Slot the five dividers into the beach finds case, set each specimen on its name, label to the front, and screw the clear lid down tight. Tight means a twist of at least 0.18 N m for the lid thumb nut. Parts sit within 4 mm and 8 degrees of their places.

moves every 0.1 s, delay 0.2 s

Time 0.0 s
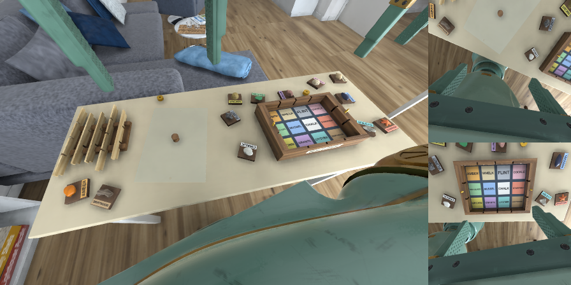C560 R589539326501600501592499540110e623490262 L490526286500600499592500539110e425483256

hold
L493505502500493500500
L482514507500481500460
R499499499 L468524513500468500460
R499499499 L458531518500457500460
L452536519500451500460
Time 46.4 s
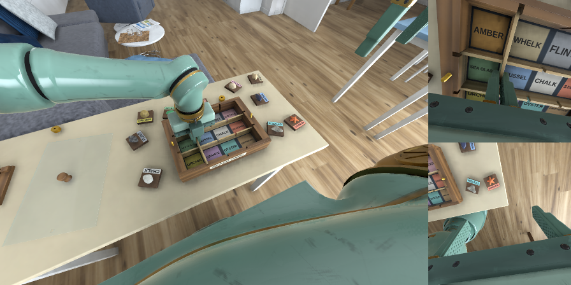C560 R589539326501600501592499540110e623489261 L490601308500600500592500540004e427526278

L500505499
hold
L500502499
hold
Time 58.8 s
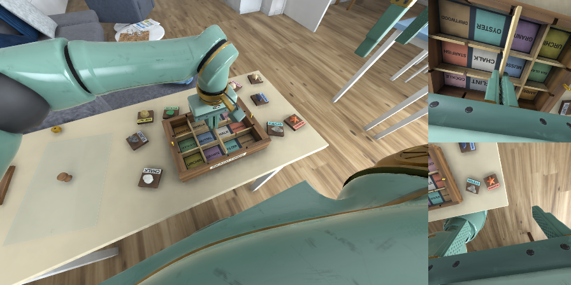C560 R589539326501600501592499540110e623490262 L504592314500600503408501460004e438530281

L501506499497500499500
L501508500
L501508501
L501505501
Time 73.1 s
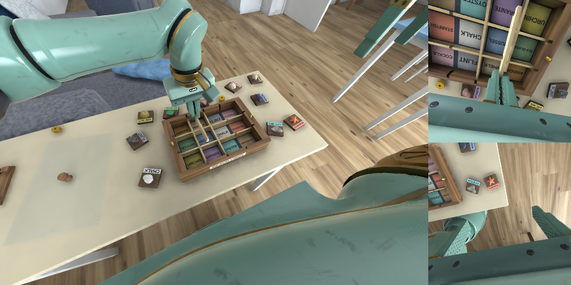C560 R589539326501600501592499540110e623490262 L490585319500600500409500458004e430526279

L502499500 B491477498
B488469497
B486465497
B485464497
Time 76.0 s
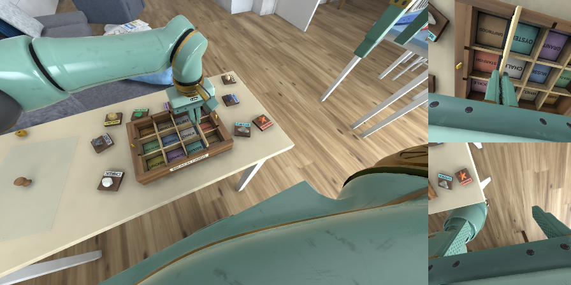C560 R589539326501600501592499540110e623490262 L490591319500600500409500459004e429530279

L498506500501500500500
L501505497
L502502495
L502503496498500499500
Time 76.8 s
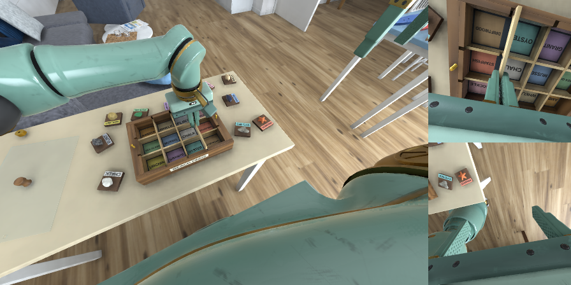C560 R589539326501600501592499540110e623490262 L489595318500600500409500459004e428532279

L502503500
L504502501
L504503501
L504503501
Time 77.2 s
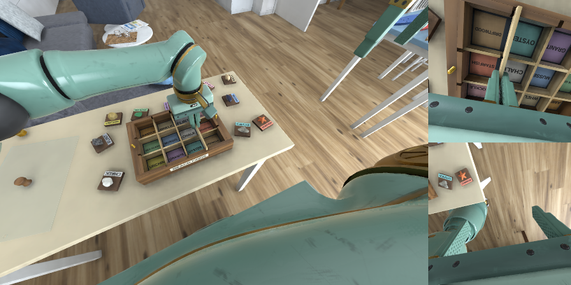C560 R589539326501600501592499540110e623490262 L490596319500600501409500459004e429533279

hold
L502501500
L501501499
L499501499
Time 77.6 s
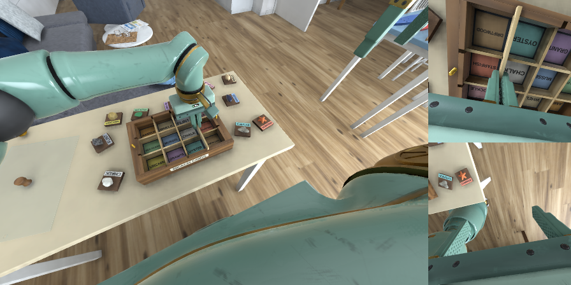C560 R589539326501600501592499540110e623490262 L491597319500600500409500459004e430533279

L498501499
L499502499
L501503500
hold
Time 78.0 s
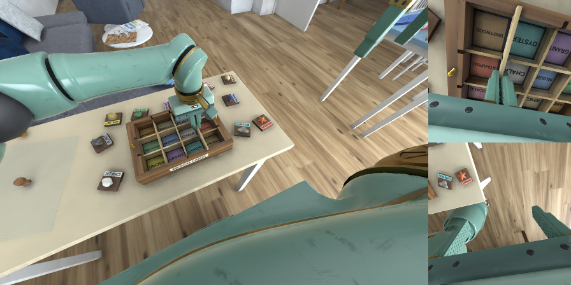C560 R589539326501600501592499540110e623490262 L490598319500600500409501459004e429534279

hold
hold
L499502501
L499504501
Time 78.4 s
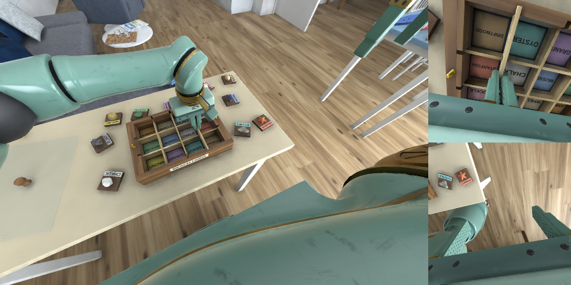C560 R589539326501600501592499540110e623490262 L490598319500600500409500459004e429534279

L500503500
L501501498
L501501497
L501501496
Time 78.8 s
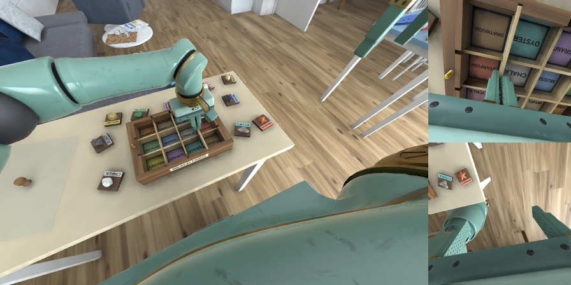C560 R589539326501600501592499540110e623490262 L490600319500600500409500459004e429535279

L501503498
L500505500
L500504501
L499503501
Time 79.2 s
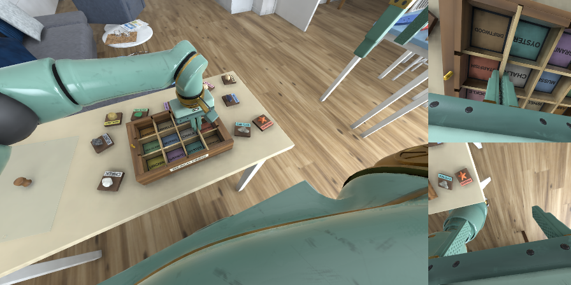C560 R589539326501600501592499540110e623490262 L490601319500600500409500459005e429536279

L500502499
L501502496
L501504497
L501506498
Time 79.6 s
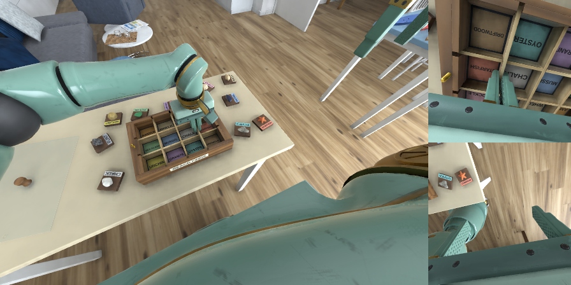C560 R589539326501600501592499540110e623490262 L490602319500600501409500459004e429536279

L501506499
hold
L500503499
hold
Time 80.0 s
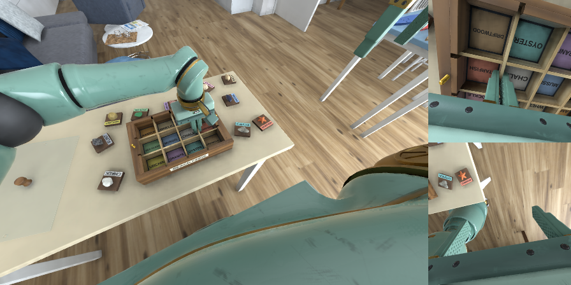C560 R589539326501600501592499540110e623490262 L490603319500600501409500459004e429537280

L500503499499500500518
hold
hold
hold
L500497499
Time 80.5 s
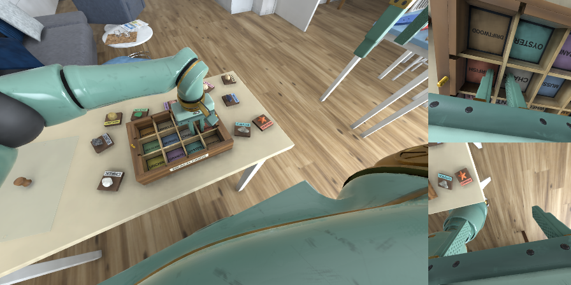C560 R589539326501600501592499540110e623490262 L490603319500600500409500459022e430537279

L500483500
L499468500
L494462502500503500500
L484466504500506500519
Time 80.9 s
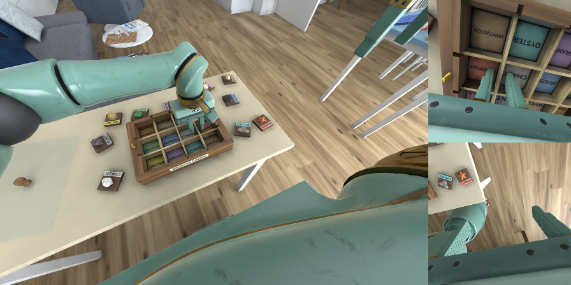C560 R589539326501600501592499540110e623490262 L490597319500600500409500459022e429533279

L465472510500508500500
L448478515500510500500
L436486518499511500500
L433494519499511500500
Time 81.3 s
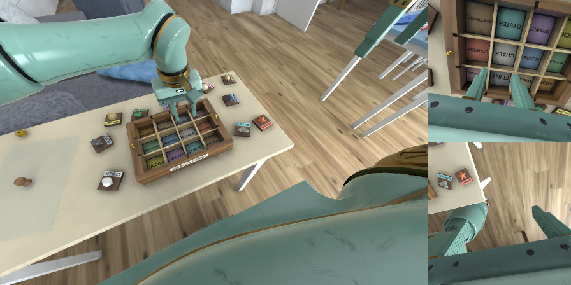C560 R589539326501600501592499540110e623490262 L477585323500600501405500470041e421524276

L434500519500511500500
L435502519500511501500
L444505516500509501500
L456509512500508501500
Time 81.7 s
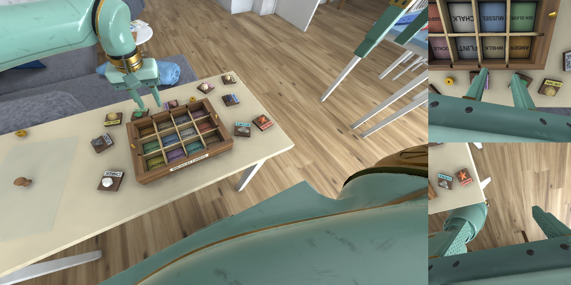C560 R589539326501600501592499540110e623490262 L449584332500600500401500486041e410523270

L470513508500506501500
L481514505500504501500
L491509503501502500500
L497503501501501500500
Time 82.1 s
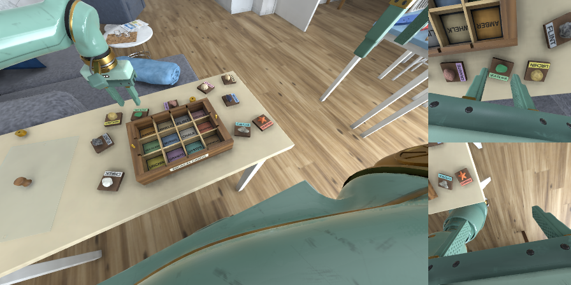C560 R589539326501600501592499540110e623490262 L435589336500600499400500495041e407526269

hold
hold
hold
L501510504500501500500
L500521508500502500500
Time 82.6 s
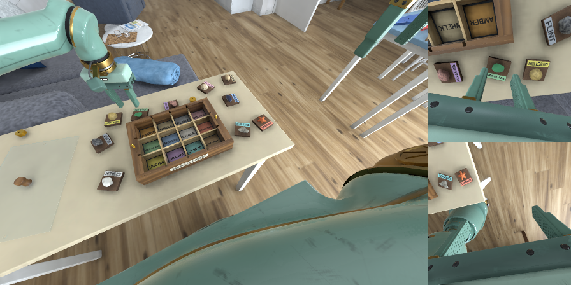C560 R589539326501600501592499540110e623490262 L434590336500600500400500496041e407526269

L500526507500503500500
L500523504
L500518501
L500515500
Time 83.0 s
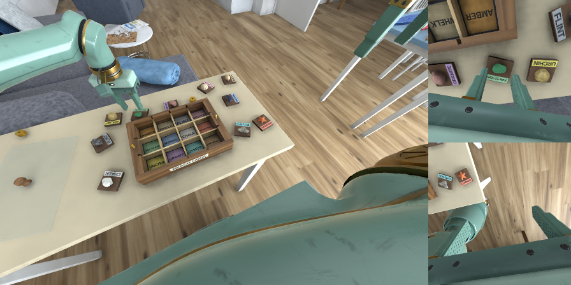C560 R589539326501600501592499540110e623490262 L434598339500600500400500499041e410532271

L500512500
L500509500
L500504499500501500500
L500501499
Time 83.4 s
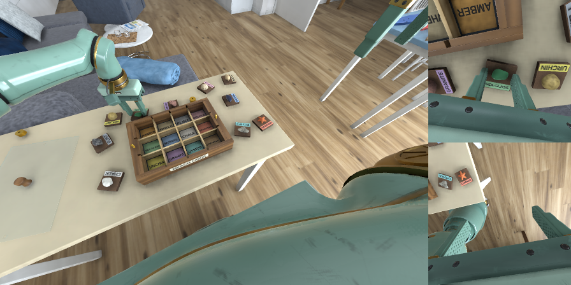C560 R589539326501600501592499540110e623490262 L434604339500600500400500499041e410536272

hold
hold
L500499499500500500460
hold
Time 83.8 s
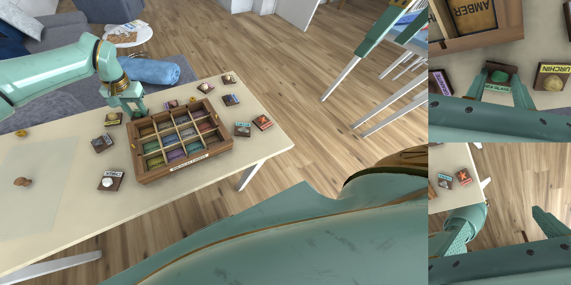C560 R589539326501600501592499540110e623490262 L434605339500600500400500500041e410536272

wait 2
L500499500
L500495500
L501489500
L501480499
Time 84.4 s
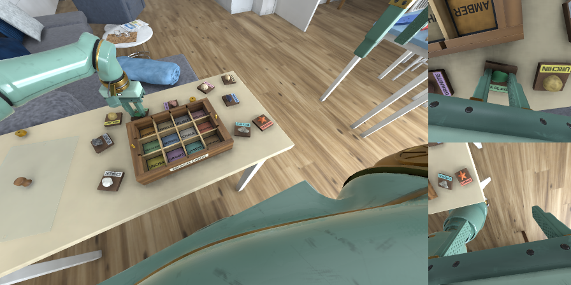C560 R589539326501600501592499540110e623490262 L434604339500600500400500500028e410536272

L500476499
L499483499
L500493500
hold
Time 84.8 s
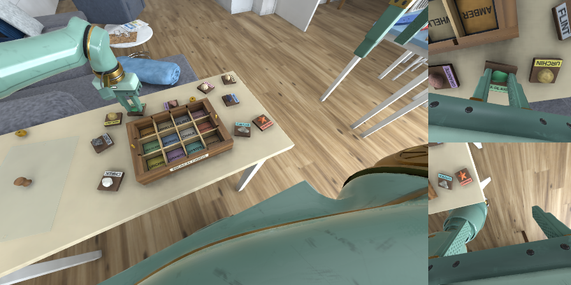C560 R589539326501600501592499540110e623490262 L434597339500600500400500500028e410531271

hold
L501487497500519500500
L503475494500538500500
L507472488500547500500
